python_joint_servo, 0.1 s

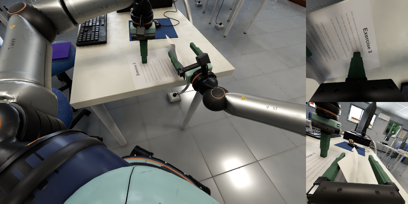R joints 86 16 -103 106 -20 -46 -86, 512 145 811, 70 72 0, 70 -68 23, 75. L joints 100 52 -88 94 -84 100 -103, 462 279 753, 0 2 -100, -56 83 1, 0. Torso joints 74. Camera 102 34 1082, 49 27 -83, 49 -87 0
right.servo_j([1.495, 0.286, -1.793, 1.846, -0.347, -0.807, -1.503])
right.gripper.move(0.075)
left.servo_j([1.738, 0.910, -1.537, 1.647, -1.463, 1.741, -1.796])
left.gripper.move(0.000)
torso.move(0.074)

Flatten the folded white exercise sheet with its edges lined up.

right.servo_j([1.489, 0.291, -1.790, 1.842, -0.354, -0.799, -1.439])
left.servo_j([1.732, 0.910, -1.542, 1.649, -1.470, 1.735, -1.795])
torso.move(0.075)
